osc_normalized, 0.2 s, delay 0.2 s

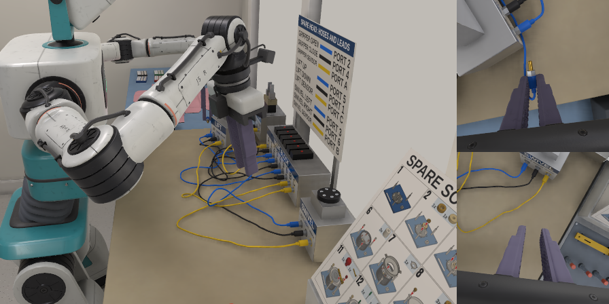R 405 -350 1101, 19 4 -98, 24 -97 1, 23. L 483 394 914, -3 -17 -99, -99 17 0, 12. Base. Camera 175 -1088 1497, 23 87 -43, 97 -25 1

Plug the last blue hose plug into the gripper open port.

[0.000, 0.000, 0.000, 0.000, 0.000, 0.000, 0.64, 0.097, 0.032, -0.002, 0.008, 0.010, 0.233, 1.00, 0.000, 0.000, 0.000]
